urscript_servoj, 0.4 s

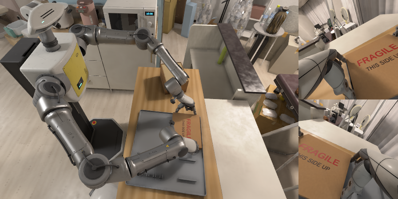R joints 57 62 -61 79 -117 47 -131, 736 -316 33, 3 17 -98, 99 -17 0, 73, tips 9 -10 133, 16 112 134, 7 47 80, -11 44 71. L joints 91 19 -101 55 -105 40 -109, 759 -91 33, 0 -17 -99, -100 5 0, 74, tips 9 10 132, 16 -113 134, 7 -47 80, -11 -43 71. Torso joints 734. Base. Camera 538 -669 900, -2 62 -78, 100 2 0
servoj([0.9993, 1.0901, -1.0688, 1.3795, -2.0494, 0.8246, -2.2898]) # right
rq_move(75) # right
set_thumb([0.009, -0.010, 0.133]) # right
set_index([0.016, 0.112, 0.134]) # right
set_middle([0.007, 0.047, 0.080]) # right
set_ring([-0.011, 0.044, 0.071]) # right
servoj([1.5937, 0.3257, -1.7562, 0.9622, -1.8362, 0.7031, -1.8989]) # left
rq_move(72) # left
set_thumb([0.009, 0.010, 0.132]) # left
set_index([0.016, -0.113, 0.134]) # left
set_middle([0.007, -0.047, 0.080]) # left
set_ring([-0.011, -0.043, 0.071]) # left
set_torso([0.734])
set_base([0.000, 0.000, 0.0000])

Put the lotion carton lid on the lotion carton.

servoj([1.0256, 1.1106, -1.0607, 1.4054, -2.0302, 0.8588, -2.2859]) # right
rq_move(77) # right
set_thumb([0.009, -0.009, 0.133]) # right
set_index([0.018, 0.111, 0.134]) # right
set_ring([-0.011, 0.043, 0.071]) # right
servoj([1.6268, 0.3465, -1.7452, 0.9945, -1.8203, 0.7300, -1.8945]) # left
rq_move(83) # left
set_thumb([0.010, 0.006, 0.133]) # left
set_index([0.017, -0.112, 0.134]) # left
set_base([0.000, 0.000, 0.0002])
